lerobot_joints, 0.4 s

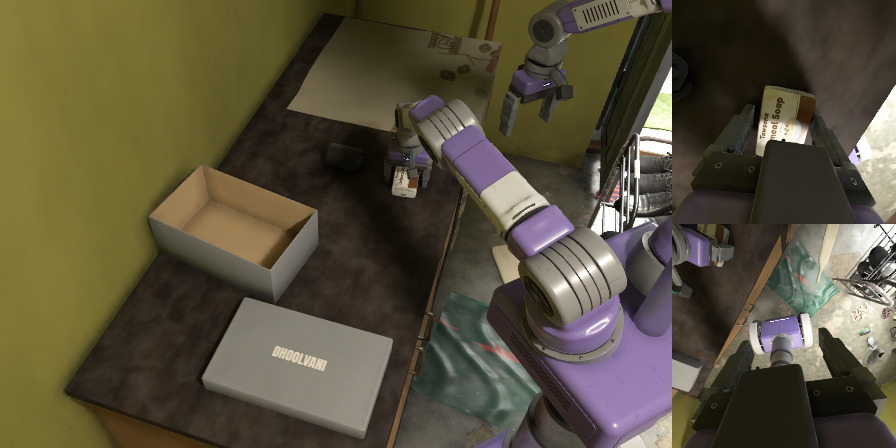R joints -34 30 -24 105 -10 52 19, 438 -96 274, 0 0 -100, 0 -100 0, 94. L joints -1 80 6 53 -30 43 -15, 623 58 20, 14 -10 -99, -60 -80 0, 82. Torso joints 280. Camera -306 718 1082, 60 -30 -74, -45 -90 0
{"right_j1.pos": -34.0, "right_j2.pos": 30.1, "right_j3.pos": -23.7, "right_j4.pos": 105.5, "right_j5.pos": -10.1, "right_j6.pos": 51.5, "right_j7.pos": 19.4, "right_grip.pos": 100, "left_j1.pos": -1.4, "left_j2.pos": 80.5, "left_j3.pos": 5.8, "left_j4.pos": 53.1, "left_j5.pos": -30.0, "left_j6.pos": 42.8, "left_j7.pos": -14.9, "left_grip.pos": 87, "t1.pos": 280.1}

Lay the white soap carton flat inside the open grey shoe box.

{"right_j1.pos": -34.0, "right_j2.pos": 30.1, "right_j3.pos": -23.7, "right_j4.pos": 105.5, "right_j5.pos": -10.1, "right_j6.pos": 51.5, "right_j7.pos": 19.4, "right_grip.pos": 100, "left_j1.pos": -1.4, "left_j2.pos": 80.5, "left_j3.pos": 5.8, "left_j4.pos": 53.1, "left_j5.pos": -30.0, "left_j6.pos": 42.8, "left_j7.pos": -14.9, "left_grip.pos": 74, "t1.pos": 280.1}
